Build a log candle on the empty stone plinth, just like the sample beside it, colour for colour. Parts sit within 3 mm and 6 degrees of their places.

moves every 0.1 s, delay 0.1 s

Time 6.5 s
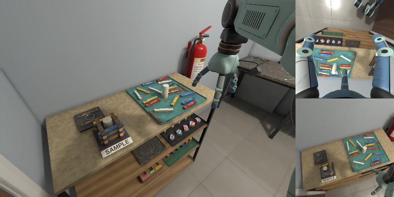C536 R562563356500600500402500481142t500418647i571541647m429541647e552512270 E490536

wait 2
R500501500
Re500494499
Re500489499
Re500486498
Re500486499
Re500484499
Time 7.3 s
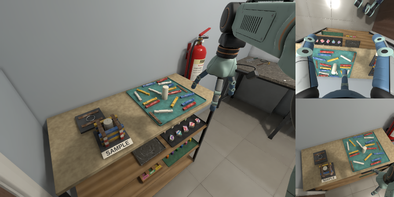C536 R562568356500600500402500481142t500418647i571541647m429541647e552511270 E490536

Re500482499
R500501500e500481499
Re500480500
Re500480500
Re500480501
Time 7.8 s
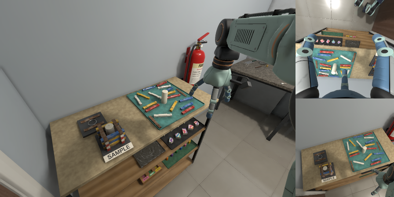C536 R561578357500600500402500481142t500418647i571541647m429541647e552511271 E490536

Re500480502
Re500479502
Re500479503
Re500479503
Re500479503
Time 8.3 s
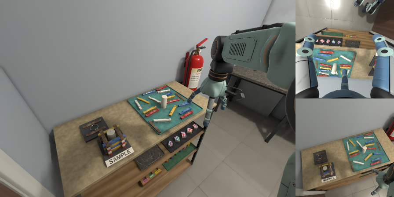C536 R561589358500600500402500481142t500418647i571541647m429541647e552511273 E490536

R500499500e500482503
Re500486503
Re500489502
hold
R500499500
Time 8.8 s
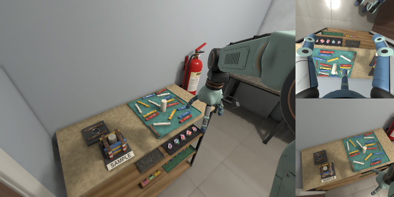C536 R561597358500600500402500481142t500418647i571541647m429541647e552511275 E490536

hold
hold
hold
hold
B501499501
